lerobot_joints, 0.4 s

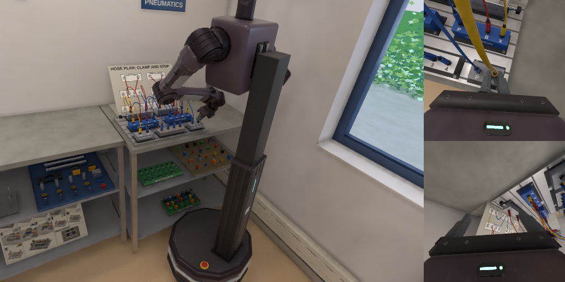R joints -28 42 30 114 -69 -19 47, 409 -362 1031, 49 30 -82, -52 86 1, 110. L joints 39 0 -105 90 -21 -83 119, 301 -152 918, 57 -10 -81, -16 -99 0, 13. Torso joints 914. Base. Camera -481 1031 1612, 43 -75 -51, -82 -56 14
{"right_j1.pos": -28.0, "right_j2.pos": 42.4, "right_j3.pos": 29.7, "right_j4.pos": 114.3, "right_j5.pos": -69.4, "right_j6.pos": -18.9, "right_j7.pos": 47.0, "right_grip.pos": 100, "left_j1.pos": 39.5, "left_j2.pos": 0.2, "left_j3.pos": -104.8, "left_j4.pos": 89.9, "left_j5.pos": -21.4, "left_j6.pos": -82.8, "left_j7.pos": 119.3, "left_grip.pos": 11, "t1.pos": 914.0, "forward.pos": 0.0, "left.pos": 0.0, "turn_left.pos": 0.0}

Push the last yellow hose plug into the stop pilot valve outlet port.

{"right_j1.pos": -27.9, "right_j2.pos": 42.5, "right_j3.pos": 29.7, "right_j4.pos": 114.3, "right_j5.pos": -69.5, "right_j6.pos": -18.9, "right_j7.pos": 47.1, "right_grip.pos": 100, "left_j1.pos": 39.2, "left_j2.pos": 0.0, "left_j3.pos": -105.5, "left_j4.pos": 88.8, "left_j5.pos": -21.1, "left_j6.pos": -81.9, "left_j7.pos": 119.3, "left_grip.pos": 0, "t1.pos": 913.5, "forward.pos": 0.0, "left.pos": 0.0, "turn_left.pos": 0.0}
